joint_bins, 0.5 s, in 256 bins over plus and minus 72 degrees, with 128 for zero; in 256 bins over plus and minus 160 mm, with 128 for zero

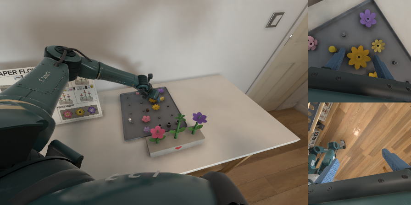R joints 121 1 82 108 59 87 70, 230 -542 1149, 0 0 -100, 0 -100 0, 110. L joints 90 43 -124 81 -112 34 52, 607 288 848, 50 -4 -87, -7 -100 0, 71. Torso joints 425. Base. Head 26 44. Camera 103 36 1357, 65 31 -70, 44 -90 0

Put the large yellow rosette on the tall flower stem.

128 128 128 128 128 128 128 255 129 128 128 129 128 129 128 128 128 128 128 128 128 128
